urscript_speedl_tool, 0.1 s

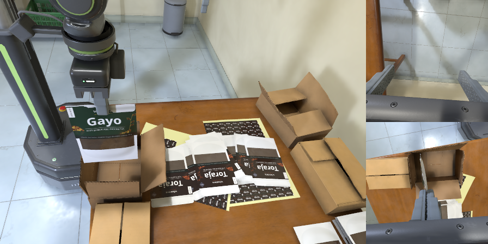R -110 324 312, -1 100 1, -12 -1 99, 1. L 106 352 918, 0 100 0, -20 0 98, 110. Camera 648, 9 74 66, 99 -12 0

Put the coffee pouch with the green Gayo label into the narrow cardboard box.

speedl(in_tool([0.002, -0.020, 0.133, 0.00, 0.00, 0.00]), a=5) # right
rq_move(254) # right
speedl(in_tool([0.000, 0.000, 0.000, 0.00, 0.00, 0.00]), a=5) # left
rq_move(0) # left
